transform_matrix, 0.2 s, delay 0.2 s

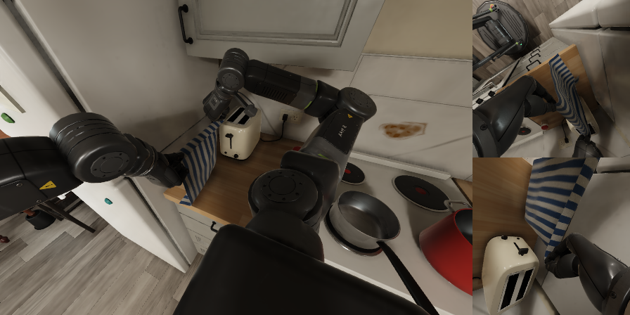R 294 -561 283, 16 -78 -60, 66 54 -53, 0, tips 13 42 124, 20 52 126, 7 45 63, -10 43 56, -22 42 51. L 297 -307 279, 14 -95 -28, 4 -28 96, 0, tips 11 -43 125, 16 -54 126, 6 -45 63, -10 -43 56, -22 -42 51. Camera 25 -81 562, 31 -68 -67, -91 -41 0
right matrix: -0.738 0.656 0.157 0.294 0.311 0.538 -0.784 -0.561 -0.599 -0.530 -0.601 0.283; gripper: 0.000; thumb: 0.013 0.042 0.124; index: 0.020 0.052 0.126; middle: 0.007 0.045 0.063; ring: -0.010 0.043 0.056; little: -0.022 0.042 0.051
left matrix: 0.989 0.035 0.142 0.297 0.146 -0.281 -0.948 -0.307 0.006 0.959 -0.283 0.279; gripper: 0.000; thumb: 0.011 -0.043 0.125; index: 0.016 -0.054 0.126; middle: 0.006 -0.045 0.063; ring: -0.010 -0.043 0.056; little: -0.022 -0.042 0.051

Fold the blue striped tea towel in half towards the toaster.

right matrix: -0.758 0.651 0.053 0.239 0.422 0.550 -0.720 -0.565 -0.498 -0.523 -0.691 0.229; thumb: 0.017 0.056 0.118; index: 0.019 0.035 0.119; ring: -0.010 0.044 0.055; little: -0.021 0.042 0.051
left matrix: 1.000 0.001 0.025 0.241 0.024 -0.313 -0.949 -0.307 0.007 0.950 -0.313 0.225; thumb: 0.017 -0.062 0.118; index: 0.019 -0.036 0.119; middle: 0.006 -0.044 0.064; little: -0.021 -0.041 0.051
